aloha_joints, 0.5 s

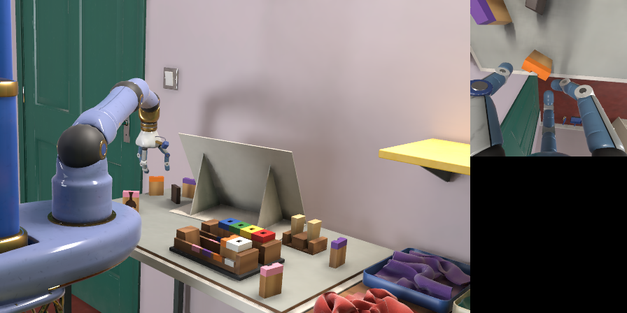R joints -35 68 10 36 -8 68 -112, 598 422 112, 9 11 -99, -88 47 -3, 49, tips 0 -70 147, 11 7 147, -12 7 147. Torso joints 573. Base. Camera -635 -1109 574, 73 65 -20, 68 -74 6
[-0.602, 1.194, 0.171, 0.634, -0.142, 1.181, -1.950, 0.34, 0.000, -0.070, 0.147, 0.011, 0.007, 0.147, -0.012, 0.007, 0.147, 0.573, 0.000, 0.000, 0.000]

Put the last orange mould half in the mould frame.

[-0.597, 1.219, 0.170, 0.661, -0.145, 1.129, -1.951, 0.34, 0.000, -0.071, 0.147, 0.011, 0.007, 0.147, -0.011, 0.007, 0.147, 0.573, 0.000, 0.000, 0.000]
